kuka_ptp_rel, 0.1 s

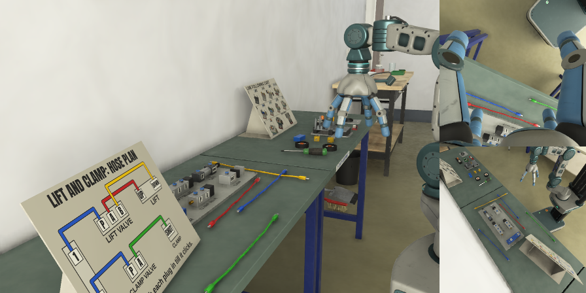R joints 55 -38 -7 97 -18 90 -88, 434 -196 245, 0 0 -100, 0 100 0, 160, tips 0 -93 158, 93 0 158, 0 93 158, -93 0 158. Torso joints 544. Base. Camera -133 942 521, 68 -68 -26, -71 -70 -3

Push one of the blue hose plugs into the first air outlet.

PTP_REL {A1 0.02, A2 0.01, A3 -0.06, A4 0.04, A5 -0.04, A6 0.00, A7 0.00}
SET_base({forward 18.7, left 0.0, turn_left -0.36})
